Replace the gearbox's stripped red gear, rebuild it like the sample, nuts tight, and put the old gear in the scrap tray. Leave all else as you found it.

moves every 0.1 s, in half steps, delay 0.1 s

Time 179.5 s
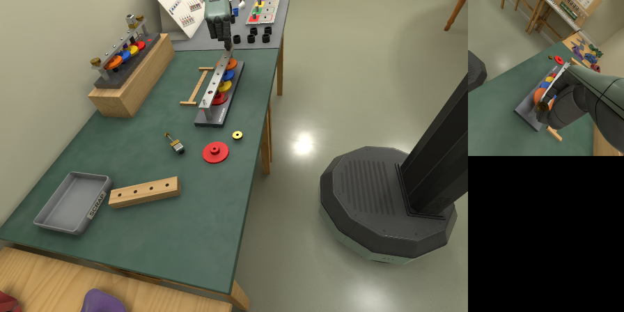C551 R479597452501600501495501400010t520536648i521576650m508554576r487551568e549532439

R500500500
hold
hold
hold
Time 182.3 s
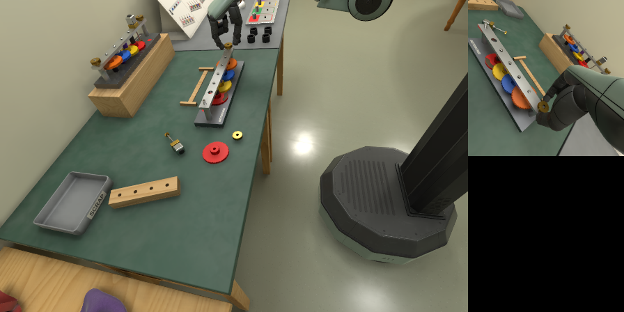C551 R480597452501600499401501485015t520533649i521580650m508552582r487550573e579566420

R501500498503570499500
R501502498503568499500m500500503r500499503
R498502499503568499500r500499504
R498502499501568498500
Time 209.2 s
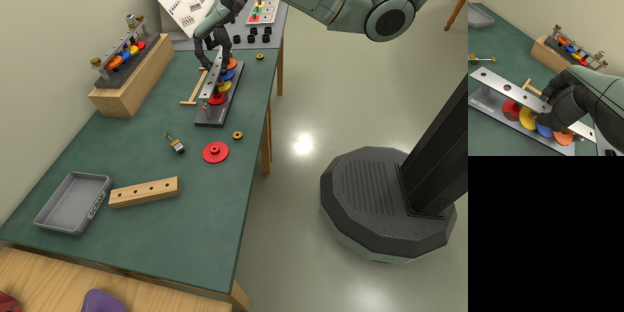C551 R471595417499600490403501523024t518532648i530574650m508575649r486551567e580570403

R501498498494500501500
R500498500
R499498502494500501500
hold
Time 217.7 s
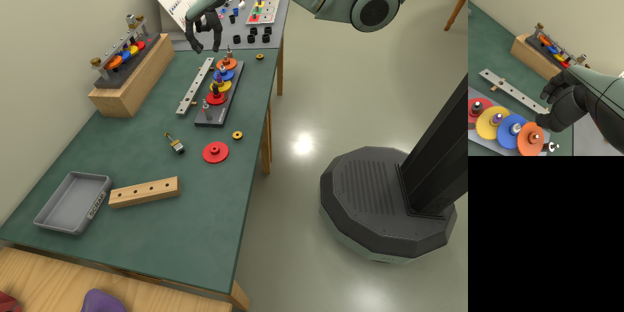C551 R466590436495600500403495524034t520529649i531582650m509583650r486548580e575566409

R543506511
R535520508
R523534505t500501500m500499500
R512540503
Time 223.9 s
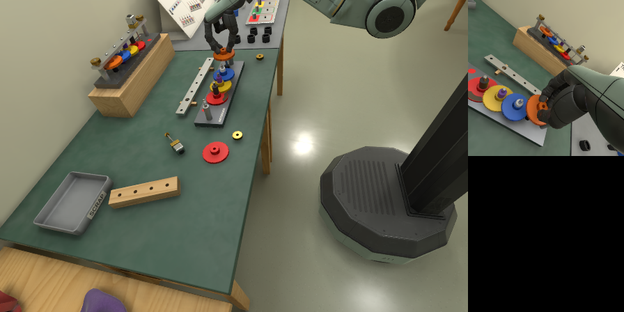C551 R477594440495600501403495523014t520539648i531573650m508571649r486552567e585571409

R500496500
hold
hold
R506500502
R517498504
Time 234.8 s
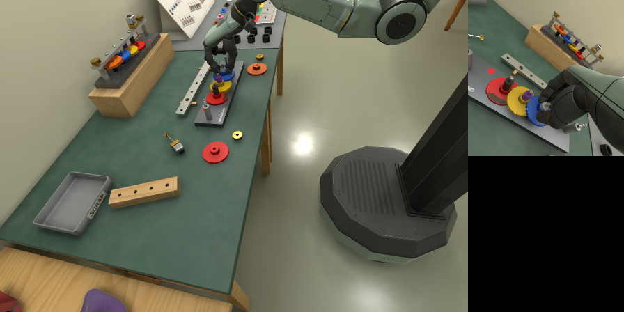C551 R474606428495600501403495523016t519535649i532571651m508571650r486549580e588573404

Rt500506499i499496499m500499499
Rt500510498i499493499m500499498r500500497
Rt501512497i499492498m500498497
Rt501509498i499494498m500497498r500500496
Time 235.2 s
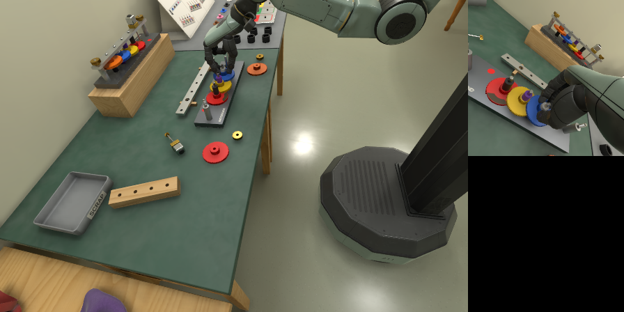C551 R474606428495600501403495523015t519537649i531570651m508570650r486549578e588573404

Rt501508498m500497499r500500497
R500498500r500500497
R500496500r500500497
R500494500r500501497
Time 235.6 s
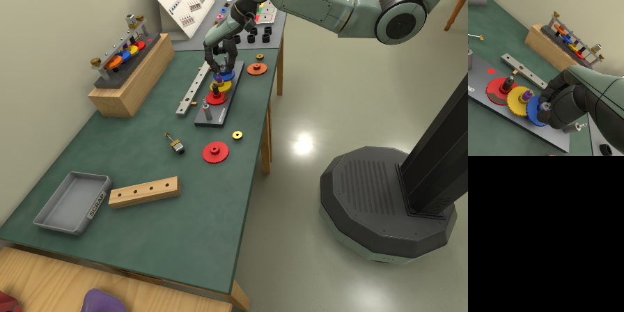C551 R474606428495600501403495523014t519537649i531570650m508570650r486549574e588573404

R500492500
R500490500r500501497
R498490499
R498490499r500501497
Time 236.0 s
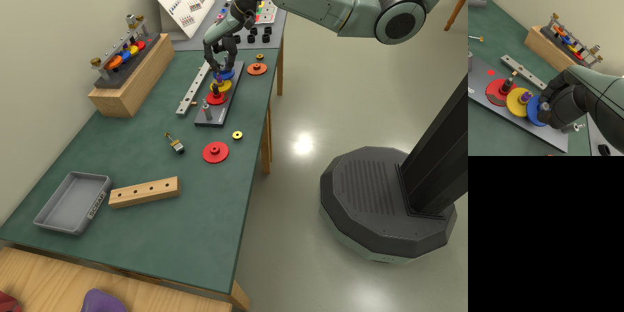C551 R474604427495600501403495523014t519537649i531570650m508570650r486550570e588573404

R500488500
R502488501
R502488501
R500488500
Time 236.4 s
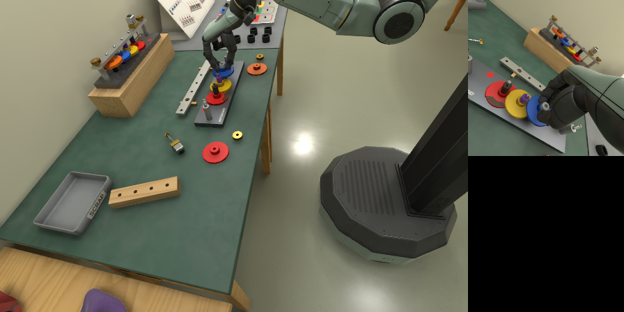C551 R474602427495600501403495523014t519537649i531570650m508570650r486551568e587573404

R498490499
R498490499
R500488500t502510497i499493498m500496498r500501499
R500488500t502511497
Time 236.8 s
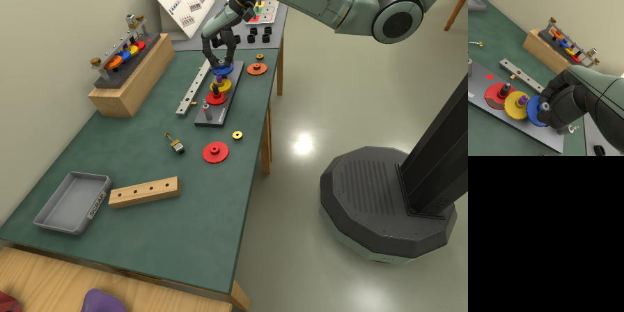C551 R474599427495600501403495523014t519537649i531570650m508570650r486551568e586572404

R499488502
R499488502
R501488503
R501488503
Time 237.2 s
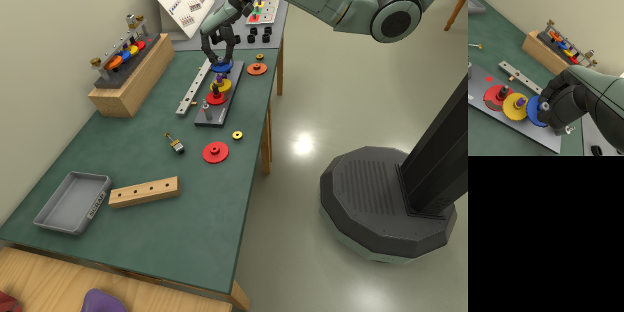C551 R474597428495600501403495523014t519537648i531570651m508570649r486552567e585572404

R500488500
R500488500
R500488500t502508498i499494498m500497499
R500492500
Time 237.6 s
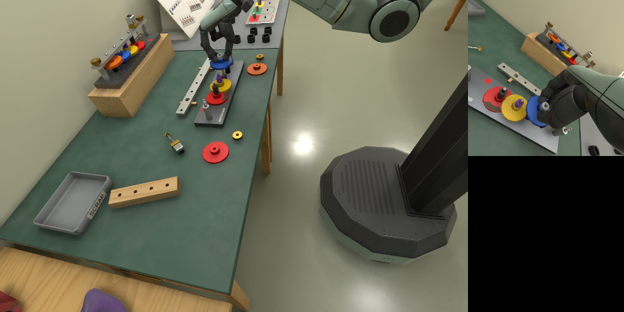C551 R474594428495600501403495523014t519537648i532570651m508570649r486552567e584572405

R500496500
R500498500
Rr500500501
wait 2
R506500499
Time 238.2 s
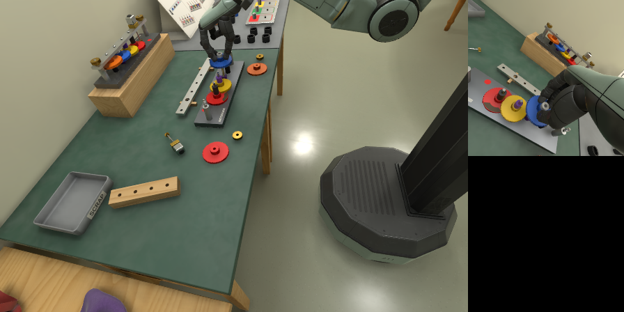C551 R474593428495600501403495523014t520537649i532570650m508570649r486552568e584571405

R512500496
R522500495
R528498497
R535498497
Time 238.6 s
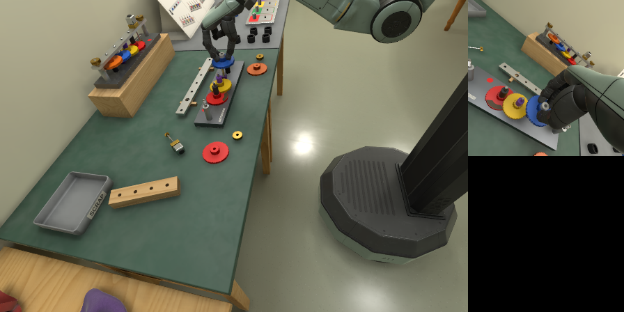C551 R477593427495600501403495523014t520537649i532570650m508570649r486552568e586572404

R541498496
R541498496
R539502495
R537506495t501509498r500500499
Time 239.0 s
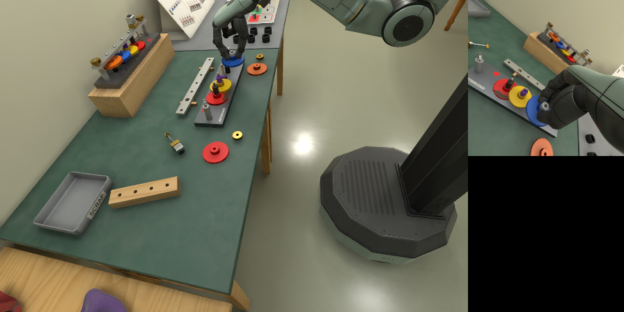C551 R485593426494600501403494523014t520537649i532570650m508570649r486552568e593575403

R531510496
R528518497
R527524499t502509498
R524530499
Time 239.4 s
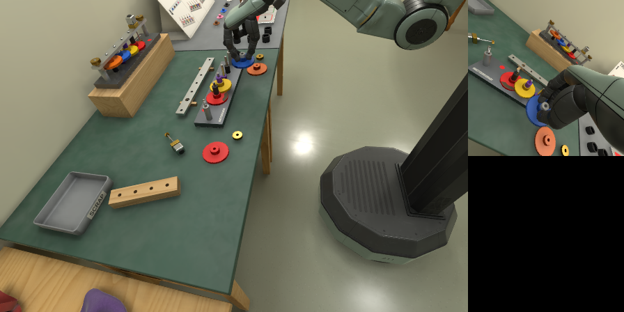C551 R493595425495600501403494523014t519537649i532570650m508570649r486552567e601577401

R520532499
R516532498
R514534497
R510536499
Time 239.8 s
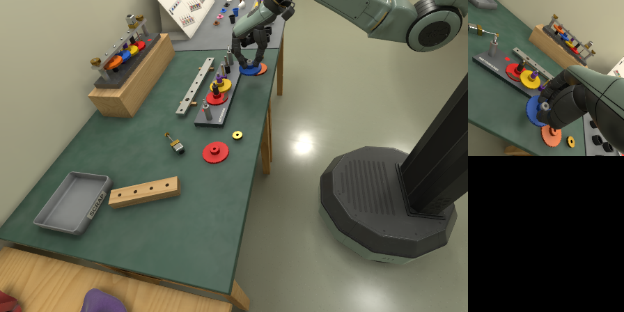C551 R497602425495600501403495523014t520537649i532570650m508570649r486552567e607578399

R504536501
R502534501
R500532500
R500524500
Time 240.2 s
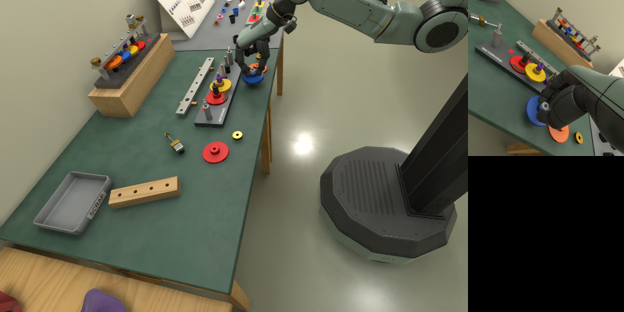C551 R499610425495600501403495523014t520537649i532570650m508570649r486552567e611579398

R501514498
R503506499
hold
hold
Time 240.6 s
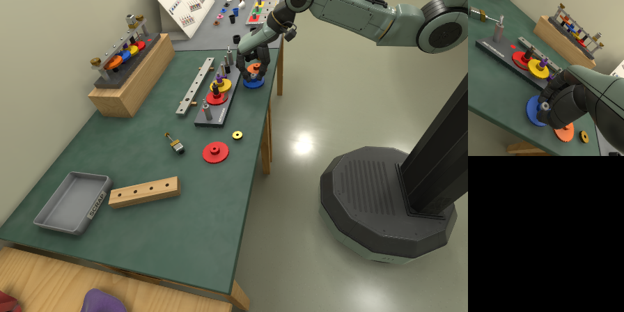C551 R499614425495600501403495523014t520537649i532570650m508570649r486552567e612579398

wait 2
R498502499
R498504499
hold
R500504500
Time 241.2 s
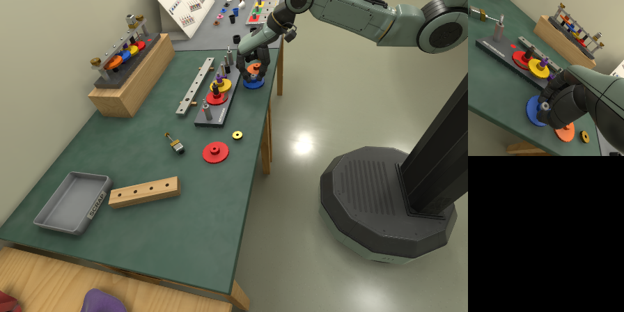C551 R499615425495600501403495523014t520537649i532570650m508570649r486552567e612579398

R500506500
hold
R500500500
Rt502510497
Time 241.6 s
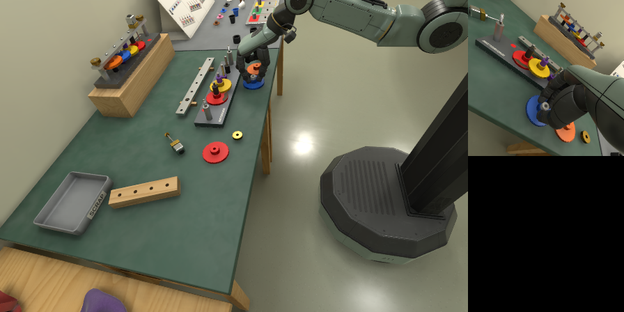C551 R498615425495600501403495523014t520537649i532570650m508570650r486552567e612579398

R500500500
hold
Ri498493498m499496499
hold
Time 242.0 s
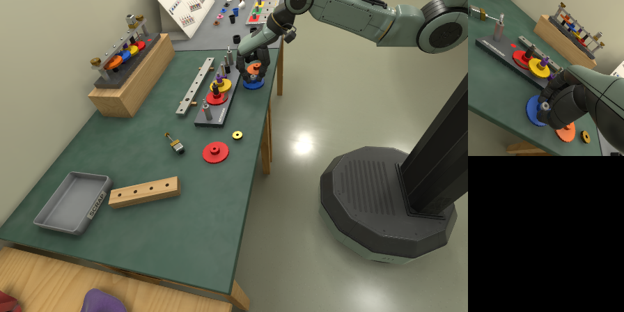C551 R498615425495600501403495523014t520537648i532570651m508570650r486552567e612579398

Rt501507499i499495499m500497499
Rt500502500i500499500m501500500
Rt500499500i500501500m501501500
R502502501m500501500
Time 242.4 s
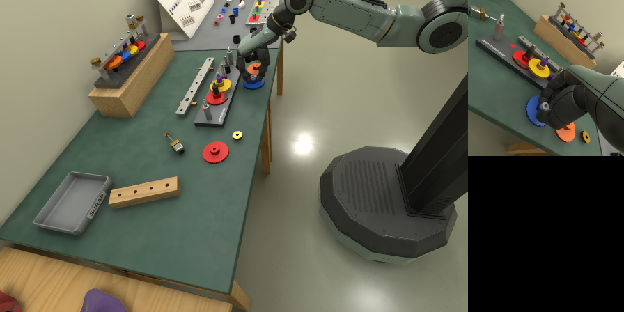C551 R498615425495600501403495523015t520536649i532570651m508570650r486552567e612579398

Ri500501499m500501499
Rt500499500m500501500
R500500500t500496500i500503500m500504500
Rt500492500i500509500m500509500r500498504
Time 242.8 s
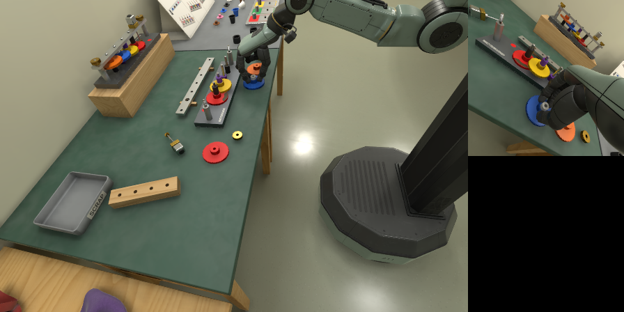C551 R499615425495600501403495523017t520536648i532572650m508572650r486552567e612579398

Rt500491500i499509500m500508500r500497507
Rt500493500i499506499r500498509
Rt499495500i499501500m500501500r500499507
Rr500500505
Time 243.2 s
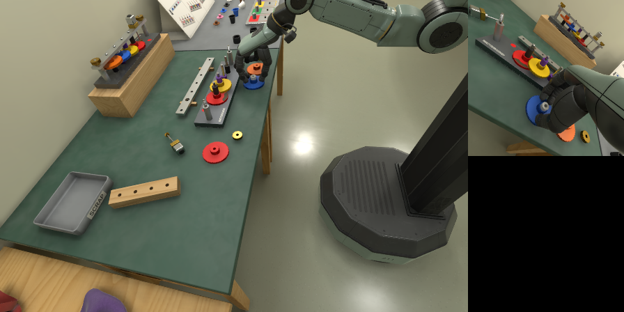C551 R499615425495600501403495523034t520528648i531581650m508580650r486549574e612579398

Rt499499500
Rr500500502
Rt500501501
R500498500
R498492499t500502501
